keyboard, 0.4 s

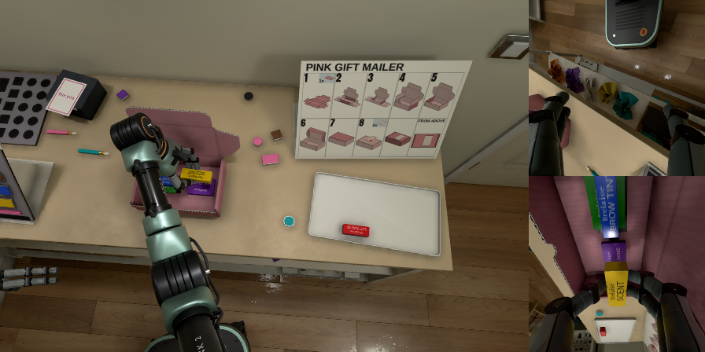R -194 899 337, 32 95 -2, 9 -1 100, 24, tips 0 -21 145, 12 20 146, -12 19 147. L -562 916 64, 46 89 8, -87 47 -15, 126, tips 0 75 145, 12 -74 147, -12 -74 147. Base. Camera 1004, 0 94 34, 100 0 0

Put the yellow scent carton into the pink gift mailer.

R> a2 f52 s5 l1 x15
